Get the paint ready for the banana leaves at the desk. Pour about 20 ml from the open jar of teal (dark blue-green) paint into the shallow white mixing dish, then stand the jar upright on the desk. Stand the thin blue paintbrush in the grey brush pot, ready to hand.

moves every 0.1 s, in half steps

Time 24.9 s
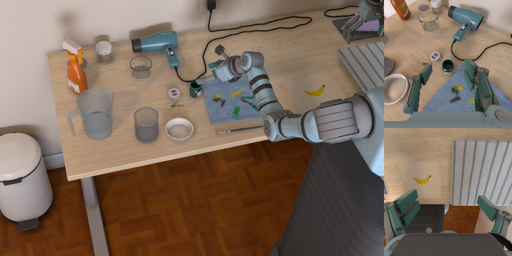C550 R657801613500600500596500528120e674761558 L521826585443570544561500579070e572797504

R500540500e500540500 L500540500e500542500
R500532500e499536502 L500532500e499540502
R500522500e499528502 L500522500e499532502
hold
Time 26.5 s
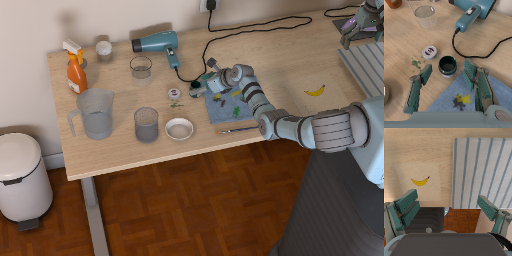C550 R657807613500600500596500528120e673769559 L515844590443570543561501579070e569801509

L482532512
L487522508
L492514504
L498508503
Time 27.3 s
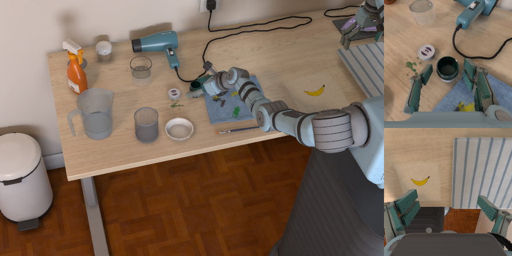C550 R657807613500600500596500528120e673769559 L512849592443569544561500579063e567796512

hold
hold
hold
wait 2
L499502497500500500490
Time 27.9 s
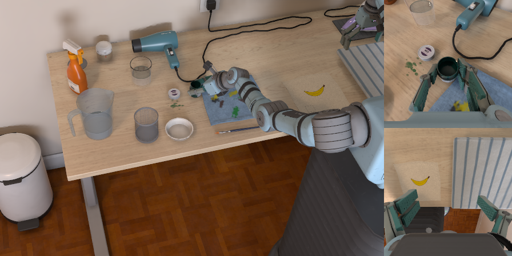C550 R657807613500600500596500528120e673769559 L512848592443569544561500579042e567796512

hold
hold
R500500500
L500502500
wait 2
L500496500
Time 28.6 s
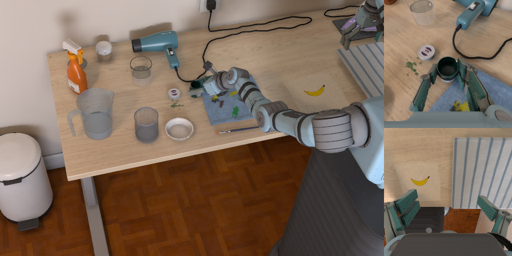C550 R657807613500600500596500528120e673769559 L512848592443569544561500579042e567796512

L501488498
L505470493500498500500
L507454486501496498500
L506448470502492494500
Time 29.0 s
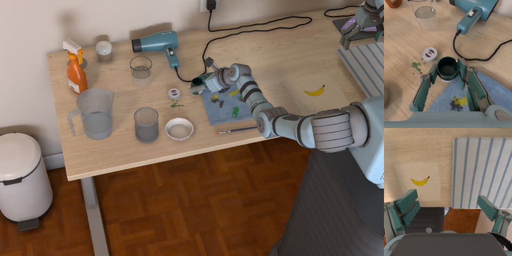C550 R657807613500600500596500528120e673769559 L513841590444570544560498580042e568799509

L498450457502488487500
L491462446504482481500
L485472437504480476500
L482482432503478475500
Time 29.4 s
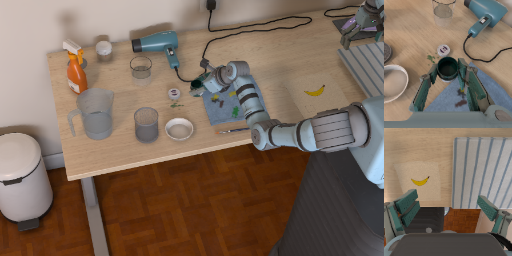C550 R657807613500600500596500528120e674768559 L512834578449576540549487586042e564804501

L480488433503476475500
L482494434503476475500
L483498433504478473500
L483504433504478473500
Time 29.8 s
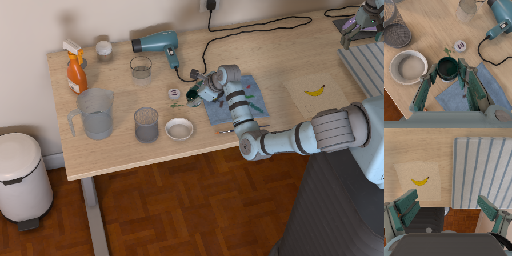C550 R657807613500600500596500528120e674769559 L509833564458583535532477592042e555805492

L482512432504476473500
L482518434503478475500
L484522435503480475500
L488520450502484480500
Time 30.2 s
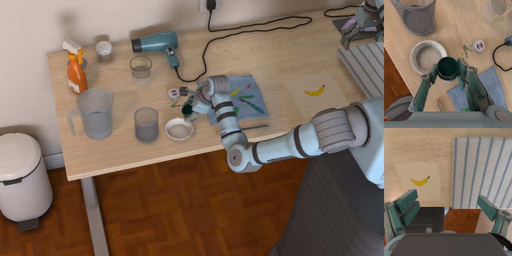C550 R657807613500600500596500528120e674769559 L506837550468589532513470595042e545803479

L491514467502488487500
L496506485
L499502494
hold
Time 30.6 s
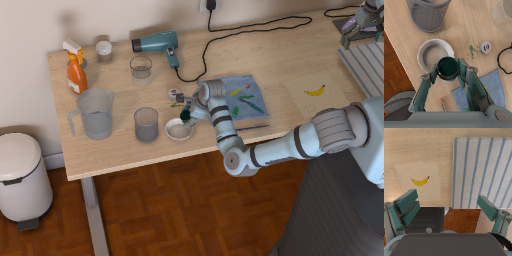C550 R657807613500600500596500528120e674769559 L505838547470590532508469595042e542802475

hold
hold
hold
hold
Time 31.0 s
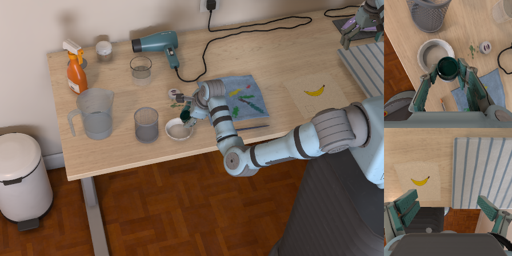C550 R657807613500600500596500528120e673769559 L505838547470590532508469595042e543802475

hold
hold
hold
hold
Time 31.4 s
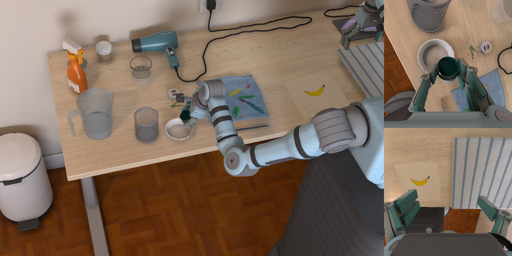C550 R657807613500600500596500528120e673769559 L505838547470590532508469595042e543802475

hold
hold
hold
hold
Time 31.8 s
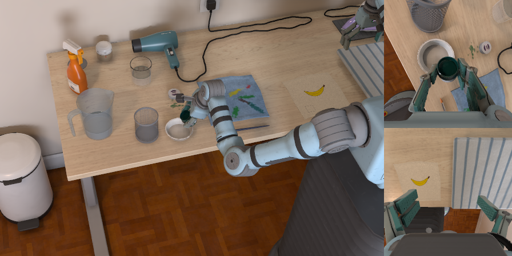C550 R657807613500600500596500528120e673769559 L505838547470590532508469595042e543802475

hold
hold
hold
hold
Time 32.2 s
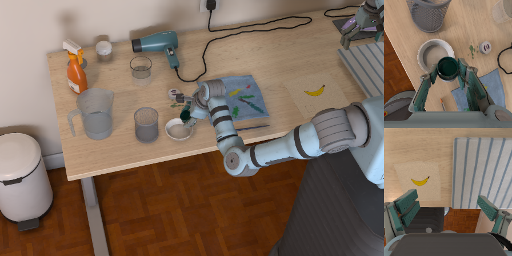C550 R657807613500600500596500528120e673769559 L505838547470590532508469595042e543802475

hold
hold
L500500500501496496500
L499500502504494491500
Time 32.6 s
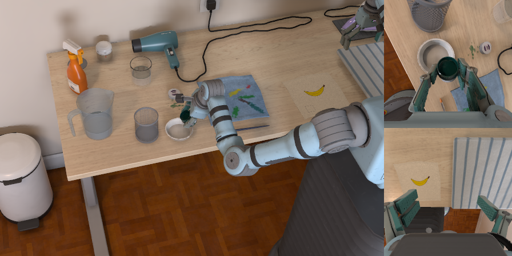C550 R657807613500600500596500528120e673769559 L505838547471591531506469595042e542802475

L499498502510490482500
L498498503513486477500
L498500503515482474500
L498500503517482475500
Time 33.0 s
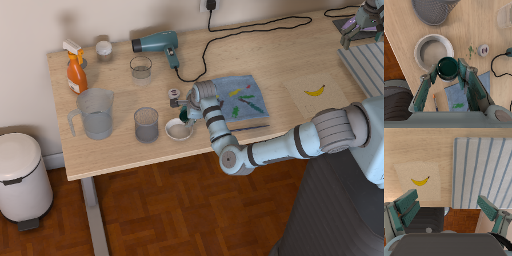C550 R657807613500600500596500528120e674769559 L504839548483591538490460591042e539799474

L496500502517482475500
L496500502519482476500
L496500502520482475500
L497502501521482476500
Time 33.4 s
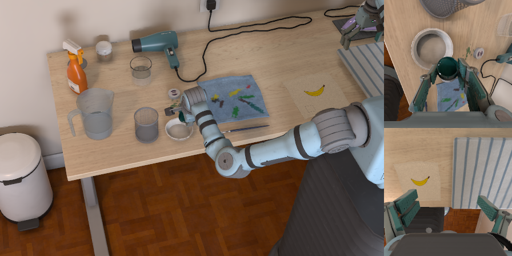C550 R657807613500600500596500528120e674769559 L503839549493587548471452583042e536797469

L496502499520482478500
L496502499522480479500
L494500501522480479500
L496500499524482480500
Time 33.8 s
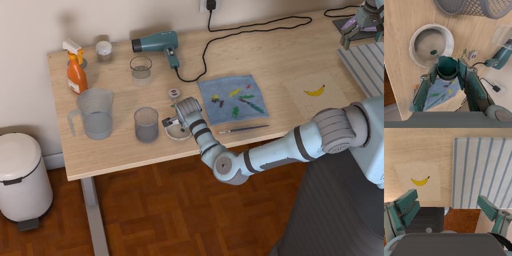C550 R657807613500600500596500528120e674769559 L502839549499579561451446569042e534795463

L494498498524482480500
L495498497525482481500
L495498497520484485500
L497500498517488490500
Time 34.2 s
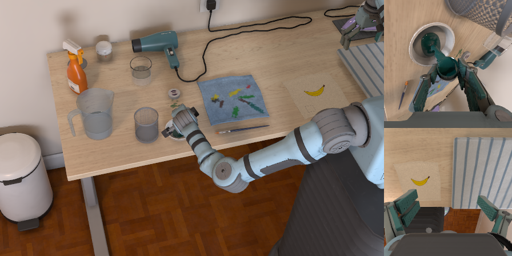C550 R657807613500600500596500528120e674769559 L501839549500568573437443553042e533794457

L498500499510492492500
hold
hold
hold
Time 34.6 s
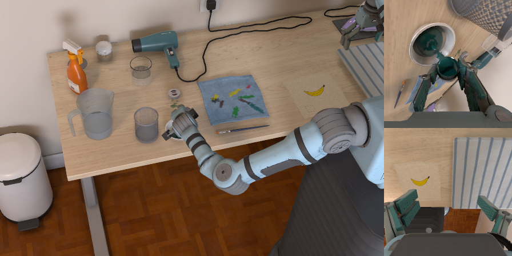C550 R657807613500600500596500528120e674769559 L501839549500566575434443550042e533794455

hold
hold
hold
hold
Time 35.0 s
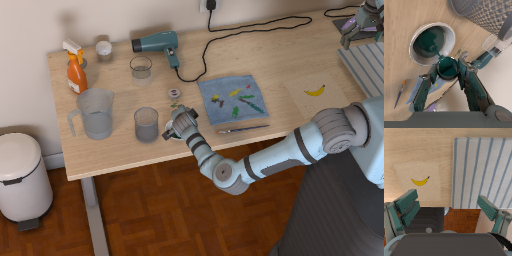C550 R657807613500600500596500528120e673769559 L501839549500566575435443550042e533794455

hold
hold
hold
L500500500499502502500
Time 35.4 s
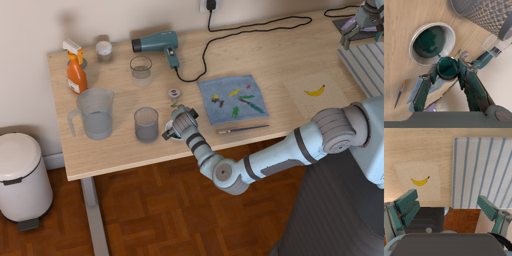C550 R657807613500600500596500528120e673769559 L501839549500566575435443550042e533794455

L502500501494506505500
L504500501486510510500
L504498501481514514500
L504498501479516517500
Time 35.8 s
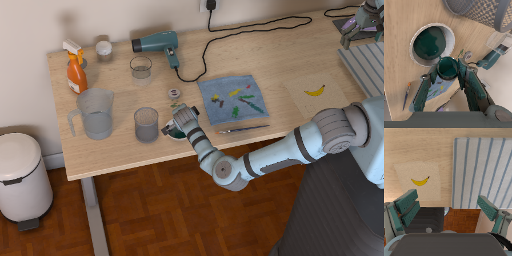C550 R657807613500600500596500528120e673769559 L502839549500574568444444561042e533794458

L506500502476518520500
L507500500476518520500
L506498499478520521500
L506496499478520521500
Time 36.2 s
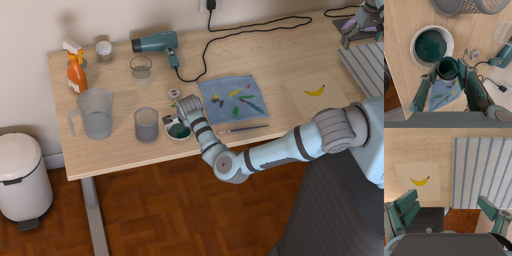C550 R657807613500600500596500528120e673769559 L503839549497584555462448577042e534795464

L506496499477518523500
L506496499479518524500
L504496498481518524500
L504496498481518524500
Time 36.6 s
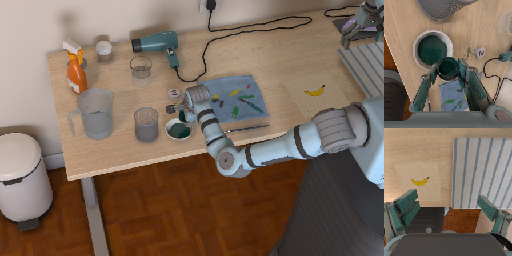C550 R657807613500600500596500528120e673769559 L504838548488590543481456588042e536797470

L504498498483518525500
L504498498484518528500
L505500496485518526500
L502500497486516524500
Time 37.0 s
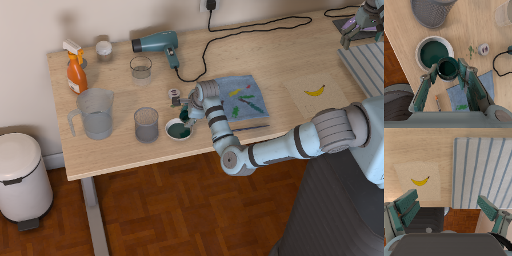C550 R657807613500600500596500528120e673769559 L504838548476591534501465594042e540800474

L502500497489512519500
L501500498492508512500
hold
L500500500499502502500
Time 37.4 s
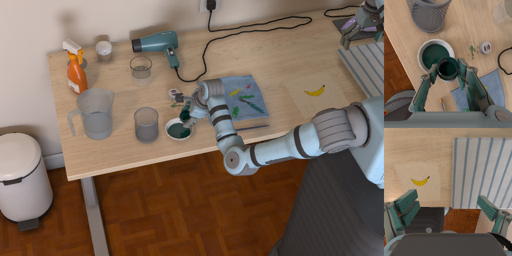C550 R657807613500600500596500528120e673769559 L504838548471590531508470595042e542802476

hold
hold
hold
hold
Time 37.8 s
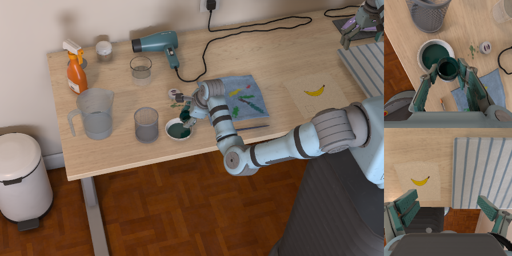C550 R657807613500600500596500528120e673769559 L504838548470590531508470595042e542802475

hold
hold
hold
hold
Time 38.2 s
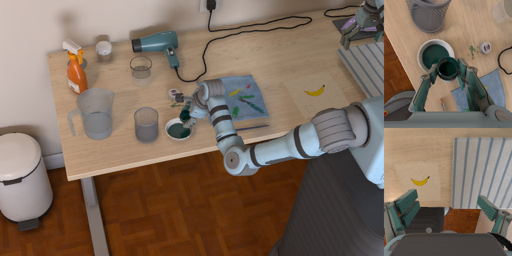C550 R657807613500600500596500528120e673769559 L504838548470590531508470595042e542802475

hold
hold
hold
hold
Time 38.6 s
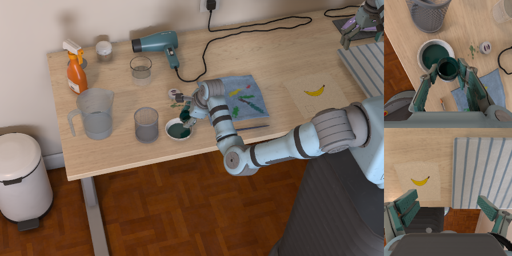C550 R657807613500600500596500528120e673769559 L504838548470590531508470595042e542802475

hold
L503494509501502503500
L507488522499506509500
L510480538497512515500
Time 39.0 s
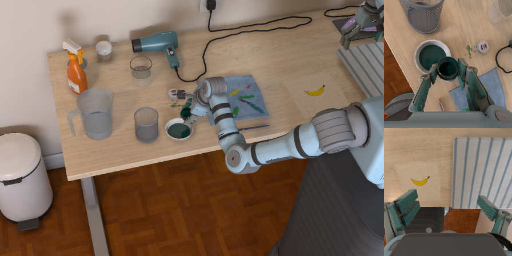C550 R657807613500600500596500528120e673769559 L505837551468589532513471595042e544803478

L513478552496518519500
L517480560496520524500
L516484565496520527500
L518490566496522527500
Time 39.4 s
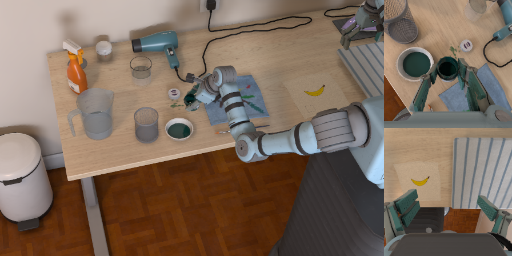C550 R657807613500600500596500528120e673769559 L508833563458585534530478593042e552804490

L518496566497522525500
L516500565497522525500
L516506565497522525500
L518512566496522527500
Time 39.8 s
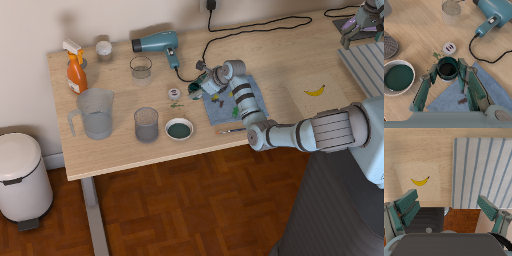C550 R657807613500600500596500528120e673769559 L511834577450578537547489587042e561803500

L516516565497522525500
L515526559499520523500
L510534553499518519500
L504540539501512513500
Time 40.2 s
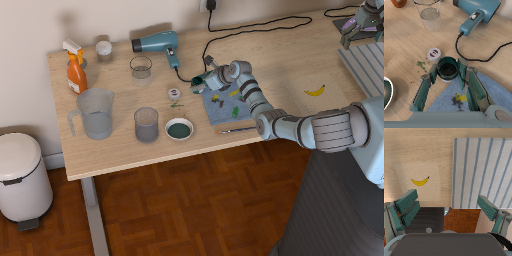C550 R657807613500600500596500528120e673769559 L513840589443571542559499581042e567800508

L496542524500508507500
L494538513
L495532507
L499520502
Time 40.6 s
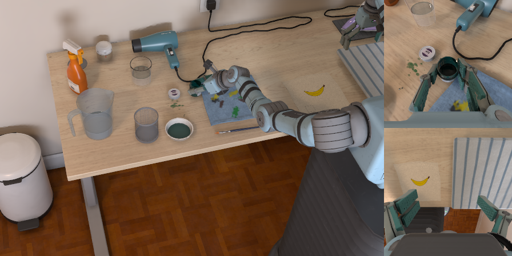C550 R657807613500600500596500528120e673769559 L512848592443570543561501579042e568796512

L498512499
hold
L499504497500500500528
hold
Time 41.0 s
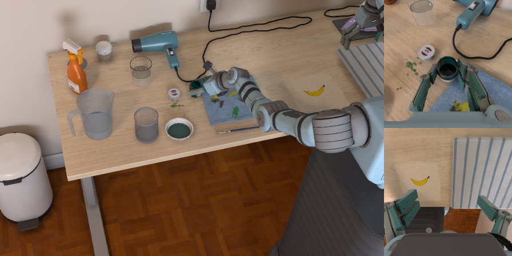C550 R657807613500600500596500528120e673769559 L512848592443569544561500579048e567796512

hold
hold
hold
hold
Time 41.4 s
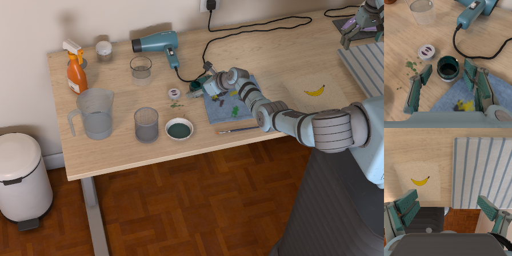C550 R657807613500600500596500528120e673769559 L512849592443569544561500579070e567796512

hold
hold
R500494500 L500494500
R500482500e500482500 L500482500e500482500
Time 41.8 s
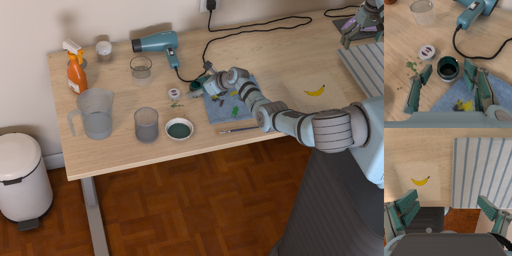C550 R657806613500600500596500528120e673768559 L512848592443570544561500579070e567796512

R500464500e500464500 L500466500e499464502
R500450500e500452500 L500450500e500456500
R501452498e500454500 L501450498e499462497
R501456498e500458500 L501454498e499462497
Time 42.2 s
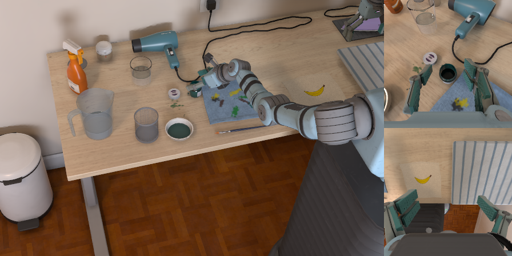C550 R657796613500600500596500528120e673760559 L512838592443570544561500579070e567788512

R500458500e500458500 L500458500e500458500
R500460500e500460500 L500460500e500458500
R500460500e500460500 L500460500e500458500
R500468500e501464498 L500468500e499456502
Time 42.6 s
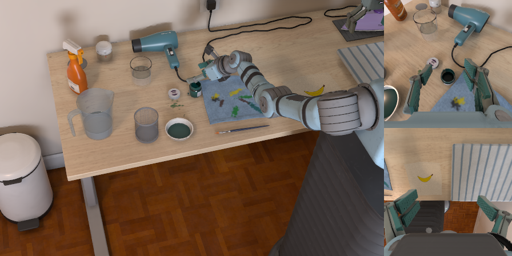C550 R657788613500600500596500528120e673751559 L512830592443570544561500579070e567780512

R501484498e501478498 L500484500e499466504
L500494500e499484502
R500502500 Le501500498
L500500500
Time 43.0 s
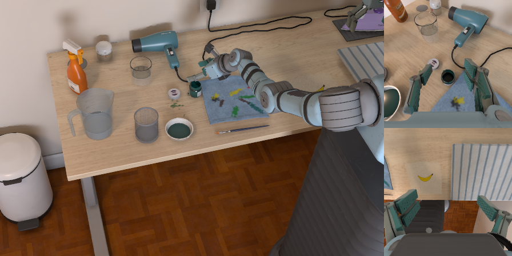C550 R657787613500600500596500528120e674748559 L512829592443570544561500579070e567775513

hold
L501498498500500500483
L505500493499496497500
L509502487500492493460
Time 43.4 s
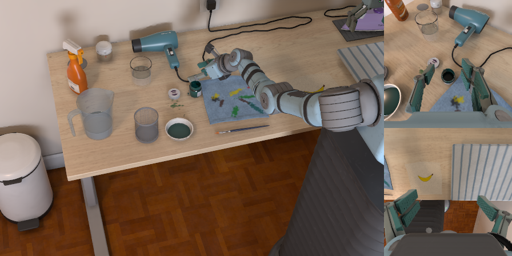C550 R657787613500600500596500528120e673748559 L513829591443570543560499580051e568776512

L517506475497488486469
L522508464495482482484
L528512456495476479500
L532512454494474477500
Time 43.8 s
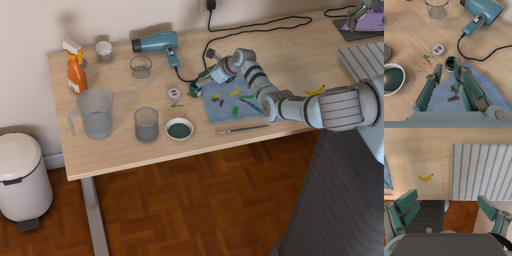C550 R657787613500600500596500528120e673748559 L518831583448579533548494588025e569780509

L532512454493476475500
L532512454493476475500
L532512454493474475500
L532514454494474474500
